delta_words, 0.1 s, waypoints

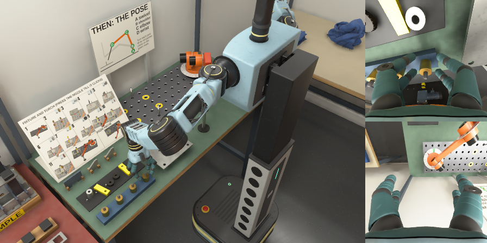R 112 639 1545, 0 100 0, -68 0 -74, 112, tips 19 -66 131, 19 66 131, -19 66 131, -19 -66 131. L -168 1077 786, 14 97 -21, 84 0 54, 39, tips 19 27 131, 19 -28 131, -19 -28 131, -19 28 131. Base. Camera 1987, 0 70 71, 100 1 0

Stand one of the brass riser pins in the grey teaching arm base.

R right 1 tipaway 0 L down 5 tipaway 0 open 1t500500500i500500500m500500500r500500500 B500500500
